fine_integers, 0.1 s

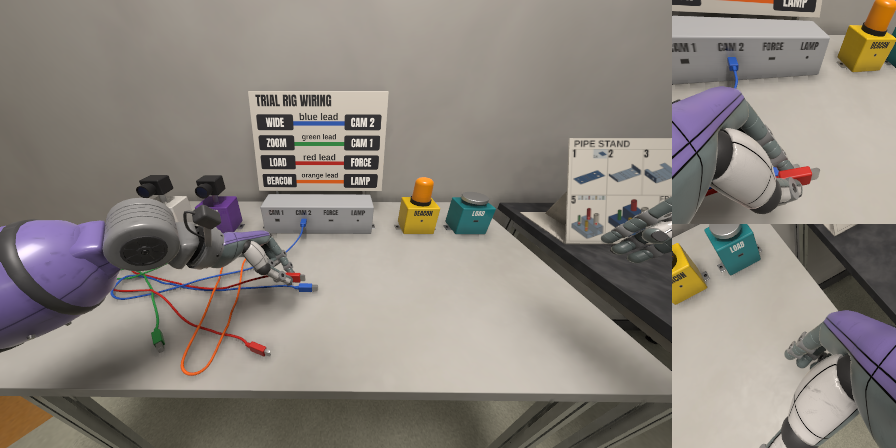R 418 -344 242, 5 66 -75, 61 -62 -50, 96, tips 15 -12 123, 21 106 124, 4 106 125, -13 107 122. L 508 94 90, -12 -64 -76, -99 7 9, 0, tips 16 -37 124, 16 -56 126, 6 -45 63, -10 -43 57. Base. Camera 203 1 391, 85 1 -52, 1 -100 0
41836,-34399,24234,-23309,-7679,-3492,9600,1496,-1205,12306,2111,10567,12423,395,10636,12531,-1255,10673,12161,50850,9375,8987,17459,-18081,5413,0,1627,-3667,12412,1596,-5634,12553,639,-4517,6325,-996,-4314,5652,0,0,0

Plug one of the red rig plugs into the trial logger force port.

41855,-34430,24223,-23297,-7677,-3497,9600,1492,-1200,12307,2112,10562,12425,393,10631,12533,-1256,10666,12164,55001,6182,10376,19891,-15439,5881,22,1826,-5564,11665,1997,-3733,11702,635,-4519,6345,-994,-4307,5609,-2,-2,-1
